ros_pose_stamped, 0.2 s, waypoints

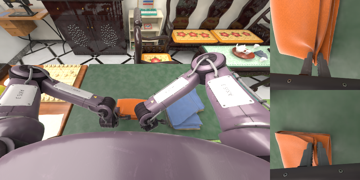R 312 -63 789, 43 -2 -90, -90 2 -43, 10. L 314 128 788, 42 -2 -91, -91 2 -42, 10. Base. Head 2 58. Camera 124 3 1412, 53 2 -85, 4 -100 0
right_pose: {position: {x: 0.3125, y: -0.0628, z: 0.7894}, orientation: {x: -0.681, y: 0.699, z: -0.158, w: 0.151}}
right_gripper: {position: 0.0097}
left_pose: {position: {x: 0.3138, y: 0.1285, z: 0.7882}, orientation: {x: -0.680, y: 0.700, z: -0.157, w: 0.149}}
left_gripper: {position: 0.0105}
base: {forward: 0.0000, left: 0.0000, turn_left: 0.000}
head: {pan: 0.037, tilt: 1.004}

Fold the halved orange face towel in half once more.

right_pose: {position: {x: 0.3116, y: -0.0625, z: 0.7899}, orientation: {x: -0.682, y: 0.699, z: -0.158, w: 0.150}}
right_gripper: {position: 0.0197}
left_pose: {position: {x: 0.3138, y: 0.1283, z: 0.7883}, orientation: {x: -0.680, y: 0.700, z: -0.156, w: 0.149}}
left_gripper: {position: 0.0205}
head: {pan: 0.038, tilt: 1.004}
